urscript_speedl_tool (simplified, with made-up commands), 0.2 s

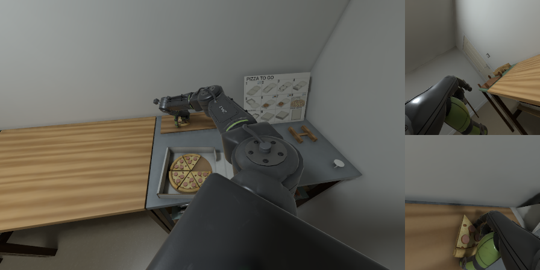R -131 596 673, 0 100 0, 55 0 83, 47, tips 15 4 124, 15 89 125, 7 44 68, -10 41 61, -21 40 55. L -518 441 -79, -67 71 21, 67 71 -22, 57, tips 15 2 125, 15 -96 126, 6 -44 74, -10 -40 66, -21 -39 60. Base. Head -57 47. Camera 1443, 0 73 68, 100 0 0

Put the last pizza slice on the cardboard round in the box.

right: speedl(in_tool([-0.004, 0.005, -0.084, 0.00, 0.00, 0.00]), a=5)
right: rq_move(171)
right: set_thumb([0.000, 0.006, -0.001])
right: set_index([0.000, 0.000, 0.000])
right: set_middle([0.000, 0.000, 0.000])
right: set_ring([0.000, 0.000, 0.000])
right: set_little([0.000, 0.000, 0.000])
left: speedl(in_tool([0.001, 0.000, -0.001, 0.00, 0.00, 0.00]), a=5)
left: rq_move(104)
left: set_thumb([0.000, 0.000, 0.000])
left: set_index([0.000, 0.000, 0.000])
left: set_middle([0.000, 0.000, 0.000])
left: set_ring([0.000, 0.000, 0.000])
left: set_little([0.000, 0.000, 0.000])
set_base([0.000, 0.000, 0.00])
set_head([0.00, 0.00])
